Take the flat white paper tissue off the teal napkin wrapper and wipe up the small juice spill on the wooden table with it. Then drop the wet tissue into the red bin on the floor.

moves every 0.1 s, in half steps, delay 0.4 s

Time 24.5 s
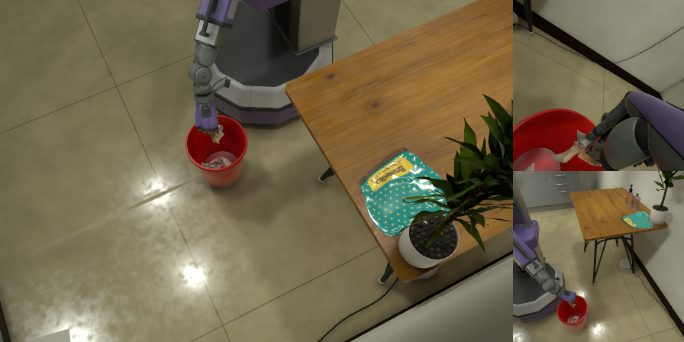C567 R456883457501600503512503401000t516540623i524549619m506549624r492529564l483531556e457816501

hold
hold
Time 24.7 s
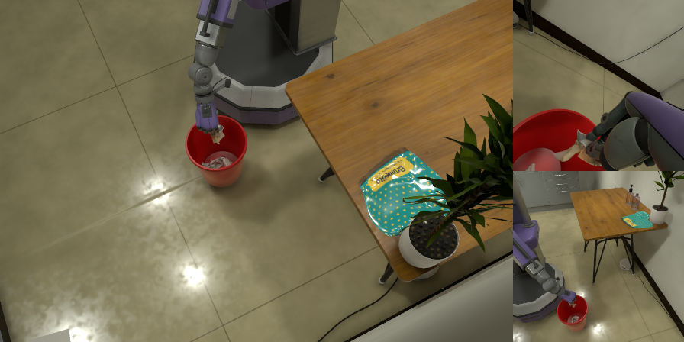C567 R457883457501600503512503401000t516540623i524549619m506549624r492529564l483531556e457816501

Rt504534481i495487494m497483490
Rt502518491i499500500m499498496r499500502l500500502
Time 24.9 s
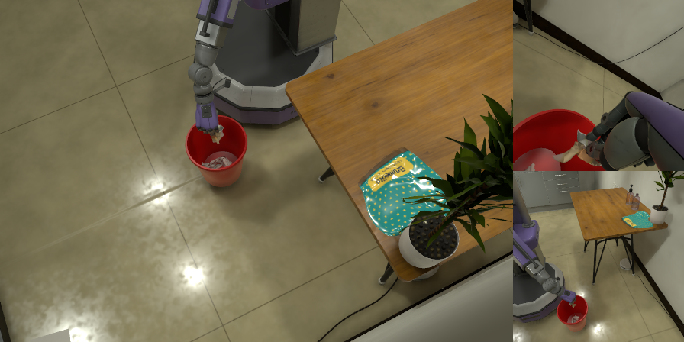C567 R457883457501600503512503401000t516540623i524549619m506549624r492529564l483531556e457816501

Rt500489500i501521504m501523501r499501506l500500507
Rt500471499i501535504m500535500r499503513l499501514
